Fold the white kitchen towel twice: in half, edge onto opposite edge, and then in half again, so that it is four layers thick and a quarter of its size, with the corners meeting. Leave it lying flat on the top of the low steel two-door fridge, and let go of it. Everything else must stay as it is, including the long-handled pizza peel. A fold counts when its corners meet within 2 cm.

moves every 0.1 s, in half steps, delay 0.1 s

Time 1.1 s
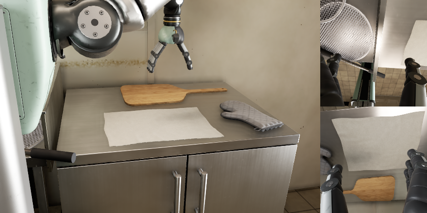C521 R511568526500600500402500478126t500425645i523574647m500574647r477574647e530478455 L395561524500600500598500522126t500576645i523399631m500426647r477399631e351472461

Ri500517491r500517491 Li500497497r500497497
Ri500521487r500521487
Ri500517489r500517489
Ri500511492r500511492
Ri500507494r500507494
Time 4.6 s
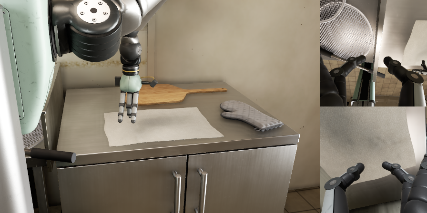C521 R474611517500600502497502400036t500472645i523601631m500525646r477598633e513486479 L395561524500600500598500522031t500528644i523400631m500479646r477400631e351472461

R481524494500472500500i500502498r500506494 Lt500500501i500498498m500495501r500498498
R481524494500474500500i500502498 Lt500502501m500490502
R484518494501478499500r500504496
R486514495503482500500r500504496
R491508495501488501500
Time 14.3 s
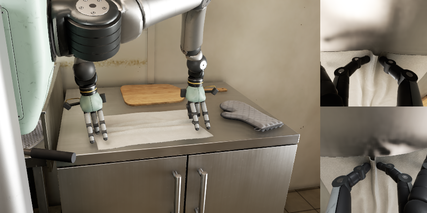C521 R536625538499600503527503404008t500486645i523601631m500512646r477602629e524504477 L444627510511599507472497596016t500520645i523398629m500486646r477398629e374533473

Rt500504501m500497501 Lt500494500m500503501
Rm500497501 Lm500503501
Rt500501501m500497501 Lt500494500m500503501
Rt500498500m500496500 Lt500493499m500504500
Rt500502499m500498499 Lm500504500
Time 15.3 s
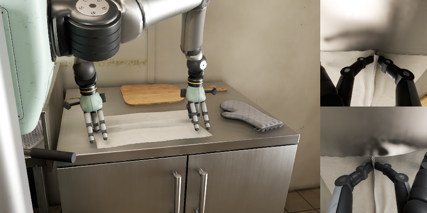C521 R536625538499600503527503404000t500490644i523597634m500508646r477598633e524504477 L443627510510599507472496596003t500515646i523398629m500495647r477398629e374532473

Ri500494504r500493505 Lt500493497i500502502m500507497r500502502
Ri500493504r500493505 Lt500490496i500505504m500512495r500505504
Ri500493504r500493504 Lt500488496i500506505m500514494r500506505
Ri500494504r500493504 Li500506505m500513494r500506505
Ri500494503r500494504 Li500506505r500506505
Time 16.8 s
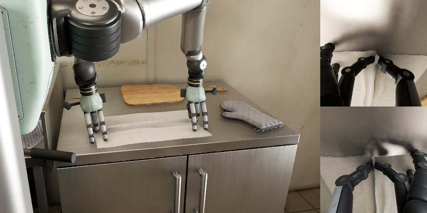C521 R536625538499600503527503404000t500490645i523578645m500508646r477578645e524504477 L444627510511599506472497596000t500514645i523419644m500496646r477421645e374533473

Lr500501500
hold
Li500502501
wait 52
R500488492 L500490494
R500464492 L501466496
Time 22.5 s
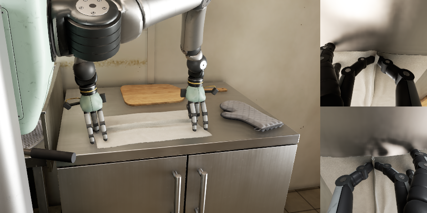C521 R536625537499600502527502404000t500490645i523578645m500508646r477577645e525503476 L444626510510599505472498596000t500513645i523420644m500496646r477422645e374532473

R499430504m500487494 L502430504501500499500
R499408507503500500500 L496408510504500498500t500492497i500501500m500511495e496438507
R498402520507502501500 L494404524511502497500t500495499m500507497r500499500e492432503
R501410531507502501500e494474492 L498412541515502495500i500497498m500506498r500495498e494444503
R505422548510502501500e489488501 L501424558518504492500i500494497r500493497
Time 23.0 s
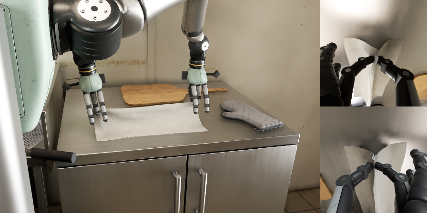C521 R536603543499600507527507404000t500490645i523578645m500508646r477577645e525491471 L444604516513598513473491596000t500513645i523421645m500495647r477421644e370517475

R508436553511504502500 L502436566521504492500i500493497r500493497
R506440562514506505500 L501440576528502490500i500494497r500495497
R506452559514506505500 L501452574531502490500r500497498
R505466548511504502500 L499466561528502493500t500495498m500508496
R503478532510502501500 L499480543521502495500t500494498i500501500m500510496r500500499
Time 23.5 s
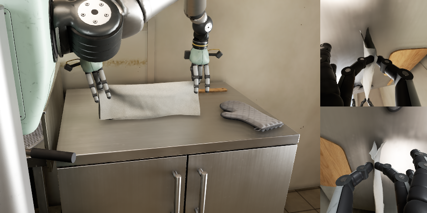C521 R539589559496598518522518404000t500490645i523578645m500508646r477577645e522490473 L445590537521592534474471592000t500512645i523413641m500494647r477413641e366511475

R501490514 L501490520511502497500t500495498i500502501m500508496r500502501
L499496504i500501500r500501500
R500498497 Li500498499r500499500
R498498496 Lr500498499
hold
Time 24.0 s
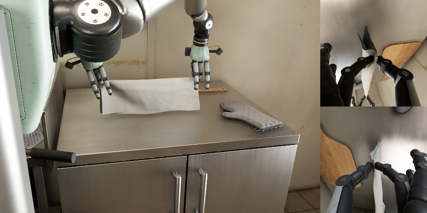C521 R539588561496598520521521405000t500490645i523578645m500508646r477577645e522490474 L445589540522590539475467591000t500512645i523413640m500494647r477413641e365511475

Lr500499499
hold
R497498494
Lr500499500
Li500499500
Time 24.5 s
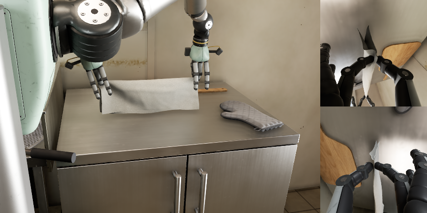C521 R539588561496598520522521405000t500490645i523578645m500508646r477577645e522490473 L445589540522590539475467591000t500512645i523412640m500494647r477412640e365511475

hold
hold
Li500499499
Li500498499
Li500499499
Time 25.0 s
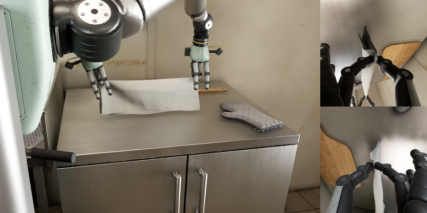C521 R539588561496598520521521405000t500490645i523578645m500508646r477577645e522490473 L445589540522590539475467591000t500512645i523410639m500494647r477412640e365511475

hold
Li500498499
Li500501500
Li500501500
Li500501500
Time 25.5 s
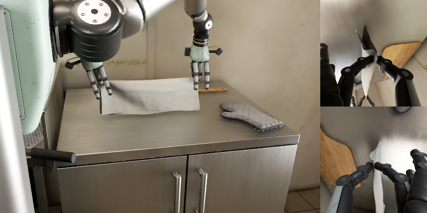C521 R539588561496598520521521405000t500490645i523578645m500508646r477577645e522490473 L445589540522590539475467591000t500512645i523411639m500494647r477412640e365511475

R498500496 L500502494i500501500
R499512486 L502516486499500501500
R504526471 L503532473496500502500i500501501
R512532451 L508540453493500505500
R515534433 L513542436489500506500
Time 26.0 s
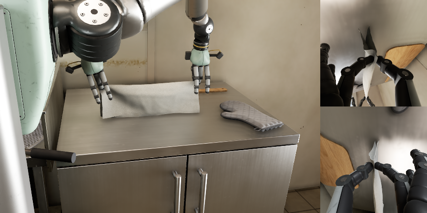C521 R540593556496598520522521405000t500490645i523578645m500508646r477577645e526491470 L446596535521591536475469592000t500512645i523411639m500494647r477412640e366514475

R515528421 L518534421489500506500
R515522419 L516524420490500505500
R513524420 L513522423490500505500
R513532423 L512528427492500503500
R514542431 L512538433494500503500
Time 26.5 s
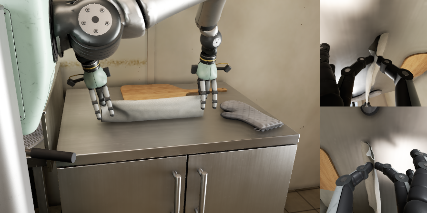C521 R545602535496598521521521405000t500490645i523578645m500508646r477577645e539494453 L451604514517595528476477594000t500512645i523412640m500494647r477412640e370518475

R511552437 L513548439496500502500
R510556439 L513554441494500500500
R510556439 L510556441496500499500
R511554437 L510554439496500496500
R511546440 L509548440496502496500
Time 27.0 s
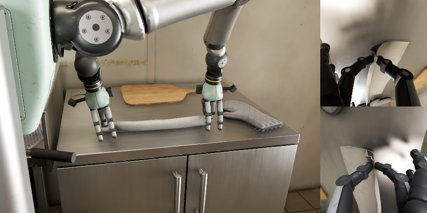C521 R548617519496598521521521405000t500490645i523578645m500508646r477577645e544499444 L455618498517596524476481595000t500512645i523412640m500494647r477412640e372528474

R508534450 L506536452
R506520467 L506522467499500499500
R502508483 L501510484499500499500
hold
hold
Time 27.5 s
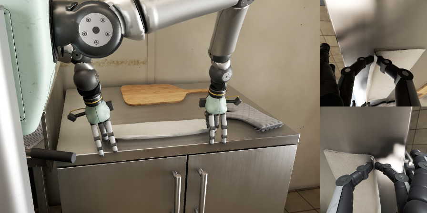C521 R550623512496598521521521405000t500490645i523578645m500508646r477577645e545499442 L456624491518596522477483596000t500512645i523412640m500494647r477412640e372532474

hold
hold
hold
R500496497 L500498497
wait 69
R501502490 L500502492
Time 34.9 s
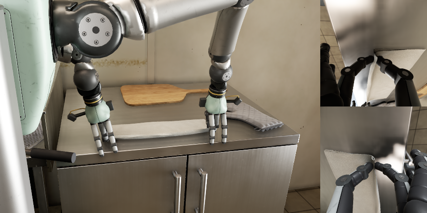C521 R550623512496598520521521405000t500490645i523578645m500508646r477577645e545499442 L456624491518596522477483596000t500512645i523412640m500494647r477412640e372532474

R502506483 L501506484
R503506476 L503506476
R503502476 L503504476
R502500483 L501502484
hold
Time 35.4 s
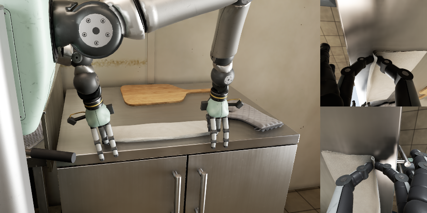C521 R551624508496598521521521405000t500490645i523578645m500508646r477577645e545497441 L457626487518596522477483596000t500512645i523412640m500494647r477412640e373533473

hold
hold
hold
hold
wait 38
R500488494t500505497i500502499m500490495r500503499 L500490494500500497500t500498499i500499499m500505497r500499499
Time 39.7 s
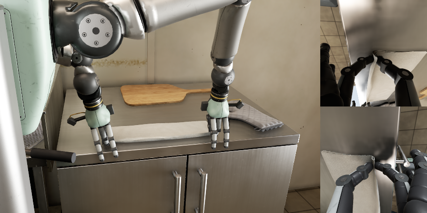C521 R551625508496598520521521405000t500490645i523578645m500508646r477577645e545497441 L457626487518596522477483596000t500512645i523412640m500494647r477412640e373533473

R500480492t500491500i500511494m500506500r500512494 L500482492t500505500i500493495m500495499r500493495
R499478489494500500500t500476500i500521487m500523500r500515492 L499478489497500497500t500513500i500488491m500484499r500488491
R499482489489500498500t500471500i500518489m500530501r500518489 L499482486491502498500t500515500i500487490m500480500r500488491
R502484489484500496500i500512491r500515489 L501486487489502498500i500492493r500491493
R502488486484500496500i500507494r500511492 L501488487487502499500i500496496
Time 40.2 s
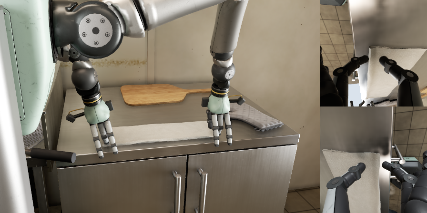C521 R551620505497599513521514403048t500467645i523598633m500533647r477597634e543494442 L457622484521596516477489597030t500525645i523399630m500477646r477399631e371532474

R501494484484500496500i500505496 L502494486486502498500
R502502483484500496500 L502504483486502498500i500499500
R501512484487500496500 L502514486490500499500i500500501
R499518489491500498500 L501518487493500499500i500500501
R501518490 L501518490
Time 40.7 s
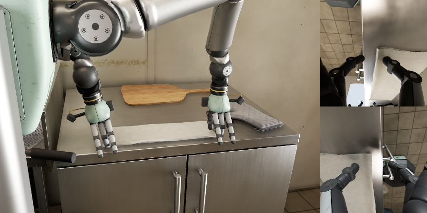C521 R552622502500600501522501402059t500461645i523603629m500538647r477602629e543497447 L458624481522597505478499598036t500528645i523397629m500474647r477397629e371535474

R499514489 L498514493
R500504492 L498506493i500499499
R498490493 L498492493
R494460497500506500500 L498462496
R487436502500512500500 L497434497
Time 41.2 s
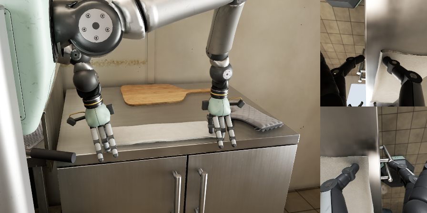C521 R552621501500600500520500402059t500461645i523603629m500538647r477602629e542496446 L459623480522597505478500598036t500528645i523398630m500474647r477397629e371535474

R476434505503522500500 L496420496
R465446506506530503500 L494418495
R461458508507534504500 L493426493501502501500e500436503
R460468512509536502500 L492438490e499432501
R458476510510534504500 L491446492e499440499
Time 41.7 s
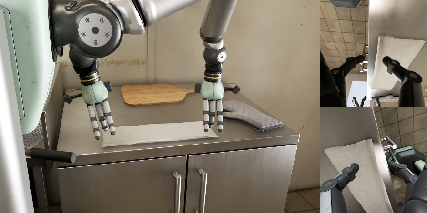C521 R544608504499600506493506400059t500461645i523603629m500538647r477602629e542488440 L457603479522597506479499598036t500528645i523398630m500474647r477397629e369520475

R457478509510534507500 L491450492500502500500e494444497
R457478512510534507500 L490450493e497438494
R455482511510534507500 L487456491501502501500e495444493
R458482510510534507500 L487458491e495456493
R458484510509534508500 L487460491501502501500e494468495
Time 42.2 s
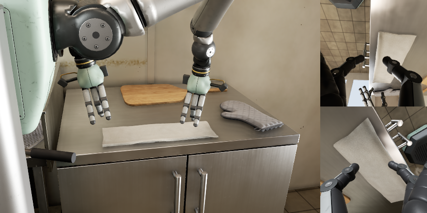C521 R532603507497599516461514409059t500461645i523603629m500538647r477602629e543487435 L455591477522597507480498598036t500528645i523398630m500474647r477397629e366505474

R458486510508534510500 L487460491e494462492
R458486510509534508500 L485464489503502500500e494454489
R458486510509534508500 L481464488504504501500e490460491
R458486510509534511500 L477464484503504503500e487470494
R458488510508534512500 L475466483503504503500e484474494
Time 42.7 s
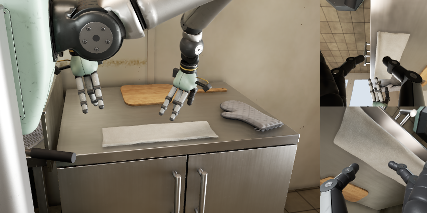C521 R521600511495597525433515428059t500461645i523603629m500538647r477602629e544490432 L450581475521597509483495598036t500528645i523398630m500474647r477397629e363495472

R458488510508534512500 L471468482504504501500e481462488
R459488509508532512500 L468470479506506503500e479454484
R459488509508532512500 L464470478506506503500e478460485
R459490509508532512500 L463472475506506503500
R458492510508532512500 L461474475506506503500
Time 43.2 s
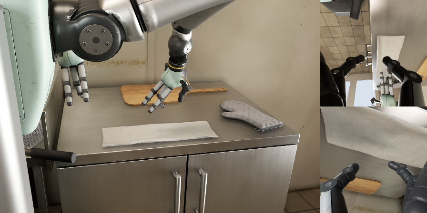C521 R511598514493594533412510453059t500461645i523603629m500538647r477602629e546493432 L442573470520597513488489599036t500528645i523398630m500474647r477397629e356485468

R460494512506532514500 L458478475504506504500
R461496510506532514500 L458482475506506505500
R469496507506526511500 L464486478506506503500
R478496504505518510500 L474490481504504501500
R487498502 L485494489
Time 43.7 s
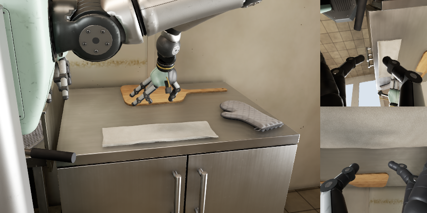C521 R502597518491591540403501477059t500461645i523603629m500538647r477602629e547499434 L432568465519597517493484598036t500528645i523398630m500474647r477397629e349481466

R496498499501502501500
hold
hold
R495508493491500498500
R495516490481500494500
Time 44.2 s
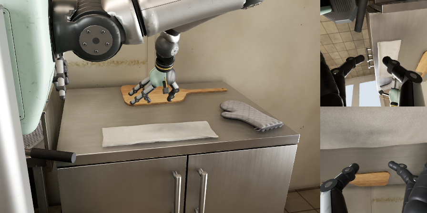C521 R501597517492592539402500478059t500461645i523603629m500538647r477602629e548501435 L432568465518597517494484598036t500528645i523398630m500474647r477397629e349481466

R497526489476500494500
R499530489476502494500 L499500499
R501532484477502493500e496654534
R501528484481502494500e489606530
R497524489486500495500e487550529
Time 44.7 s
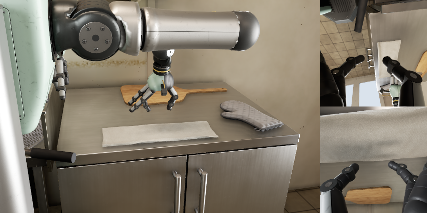C521 R501606514496598519402500479060t500461645i523603629m500538647r477602629e548529444 L432568465518597517494484599036t500528645i523398630m500474647r477397629e349481466

R497522492488500495500e489520527
R495522493490500496500e489508527
R498528493488500495500e489506527
R500546492486502495500e485514532
R501558490486502495500e480518536
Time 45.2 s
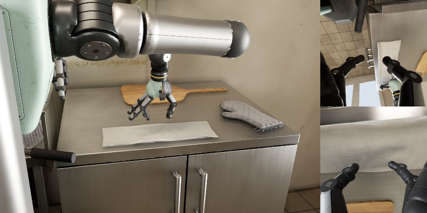C521 R501615513500600507402502480060t500461645i523603629m500538647r477602629e544532451 L432568465518597517494484598036t500528645i523398630m500474647r477397629e349481466

R500556492487500496500e483516531
R498544493491500498500e487518520
R497532494
R498520496
hold
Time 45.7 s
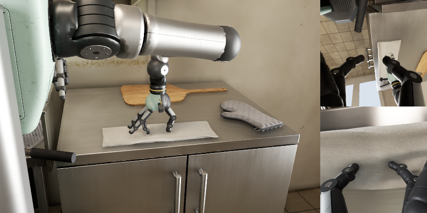C521 R501625512502600500402502480059t500461645i523603629m500537646r477602629e542535456 L432568464518597517494484598036t500528645i523398630m500474647r477397629e349481466

R501508496
hold
hold
R500508497t500502500m500498501
R500510497t500505500m500496501
hold
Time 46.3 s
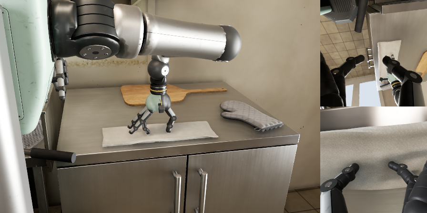C521 R501625512501600500402501480058t500461645i523603629m500537646r477602629e542535456 L432568464518597517494484599036t500528645i523398630m500474647r477397629e349481466

Rt500505500m500496501
Rt500505500m500496501
Rt500505500m500496501
Rt500505500m500496501
Rt500505500m500496501
Rt500505500m500496501
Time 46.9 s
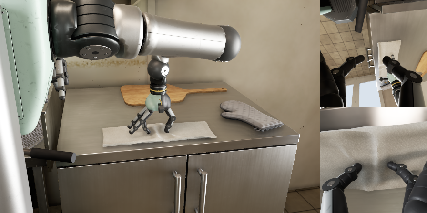C521 R501625512501600501402501480050t500467645i523603629m500535645r477602629e542536456 L432568464518597517494484598036t500528645i523398630m500474647r477397629e349481466

Rt500505500m500496501
Rt500505500m500496501
Rt500505500m500496501
Rt500505500m500496501
Rt500505500m500496501
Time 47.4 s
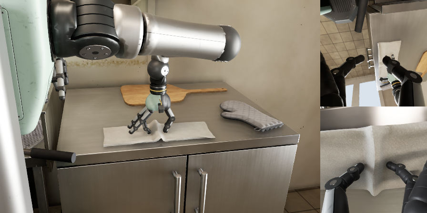C521 R501625512501600501402501480042t500473645i523603629m500533646r477602629e542536456 L432568464518597517494484598036t500528645i523398630m500474647r477397629e349481466

Rt500505500
Rt500504500m500496501
Rt500504500
Rt500504500m500496501
Rt500504500
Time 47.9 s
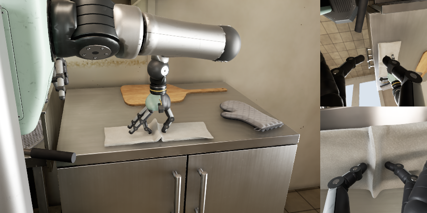C521 R501625512501600501402501480033t500479644i523603629m500530646r477602629e542536456 L432568464518597517494484598036t500528645i523398630m500474647r477397629e349481466

Rt500504500m500497501
Rt500504501m500497501
Rm500497501
Rt500504500m500497501
R500510494t500504500m500497501
